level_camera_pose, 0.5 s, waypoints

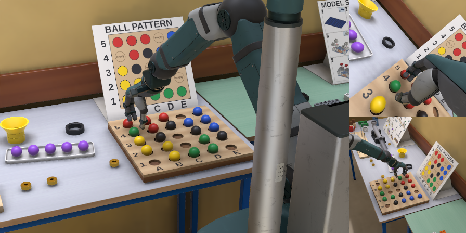R -99 740 1470, -1 100 2, -54 -2 84, 41, tips 15 19 125, 24 75 125, 7 74 125. Base. Camera 1570, 0 44 90, 100 -1 0
R475685617499600502446498584041t500500500i500500500m500500500 B500500500

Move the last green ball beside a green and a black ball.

R473687617498600502445498584039t500504500i500497500m500498500
